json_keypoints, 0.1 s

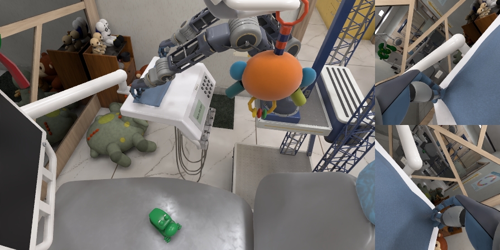R 818 -93 1056, 17 -2 -99, 98 -11 17, 0, tips 13 45 103, 18 53 105, 4 34 103, -11 39 102. L 850 249 1058, 17 -1 -98, -98 7 -17, 0, tips 8 -41 104, 15 -41 105, 2 -52 105, -10 -41 102. Camera 501 1034 1752, 11 -67 -73, -99 -17 0
{"right": {"points": [797.8, -90.7, 1173.8, 808.2, -91.9, 1053.8, 827.8, -94.2, 1057.2], "thumb": [13.1, 45.0, 102.6], "index": [17.8, 53.2, 105.0], "middle": [3.5, 33.8, 102.8], "ring": [-10.8, 39.2, 102.3]}, "left": {"points": [829.2, 250.1, 1176.5, 840.2, 249.4, 1056.6, 859.8, 247.9, 1060.1], "thumb": [7.5, -41.0, 103.6], "index": [14.9, -41.1, 105.0], "middle": [2.4, -51.7, 104.9], "ring": [-10.3, -40.7, 102.5]}}

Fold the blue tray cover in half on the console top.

{"right": {"points": [811.5, -91.6, 1156.7, 822.0, -93.5, 1036.8, 841.6, -95.1, 1040.2], "thumb": [14.2, 56.0, 97.4], "index": [16.9, 43.4, 101.9], "middle": [3.8, 32.6, 102.1], "ring": [-9.9, 38.6, 102.2]}, "left": {"points": [842.6, 248.8, 1158.2, 853.8, 248.2, 1038.3, 873.4, 246.7, 1041.8], "thumb": [14.5, -56.1, 97.6], "index": [16.1, -31.9, 101.2], "middle": [3.1, -46.8, 102.9]}}
